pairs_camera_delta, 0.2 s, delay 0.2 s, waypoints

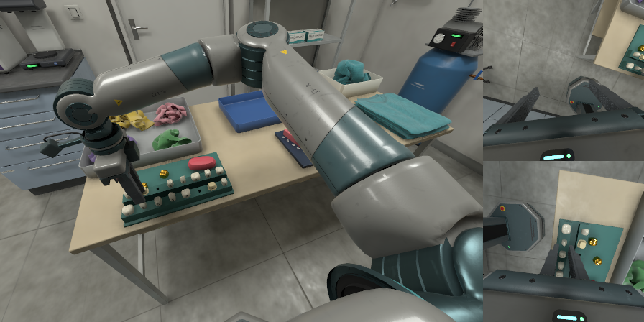R -272 88 517, 1 72 69, -36 -65 68, 25. L -551 136 221, 0 72 69, 68 -50 53, 128. Base. Head -28 44. Camera 517, 0 -72 -69

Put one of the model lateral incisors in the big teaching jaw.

R: position x=-2 y=+9 z=+8 rotation rx=+0.0 ry=-0.3 rz=+0.2 | L: position x=+1 y=-1 z=+0 | base forward=+0 left=+0 turn_left=+0.0 | head pan=+0.1 tilt=+0.0
